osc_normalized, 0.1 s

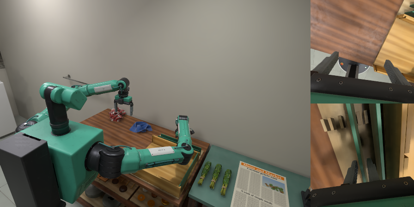R 727 -428 56, 0 0 -100, -99 15 0, 22. L 545 -36 325, 0 0 -100, 0 -100 0, 110. Base. Camera -439 -625 912, 86 31 -41, 36 -93 5

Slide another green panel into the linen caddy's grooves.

[-0.005, -0.004, 0.003, 0.000, 0.000, 0.000, 0.99, 0.000, 0.000, 0.000, 0.000, 0.000, 0.000, -1.00, 0.000, 0.000, 0.000]
